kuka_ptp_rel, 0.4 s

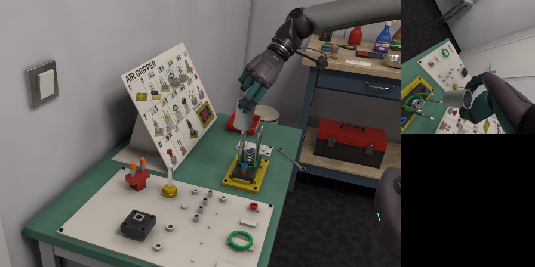R joints 45 10 29 102 45 62 -135, 508 -5 226, 48 0 -88, 1 100 0, 41, tips 15 18 124, 23 74 126, 6 74 125, -10 42 56, -22 42 51. Torso joints 634. Base. Camera 344 881 588, 27 -85 -46, -94 -33 6

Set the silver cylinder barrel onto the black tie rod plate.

PTP_REL {A1 1.88, A2 -0.30, A3 -1.39, A4 0.33, A5 0.15, A6 2.27, A7 -2.39}
GRIP(26.1)
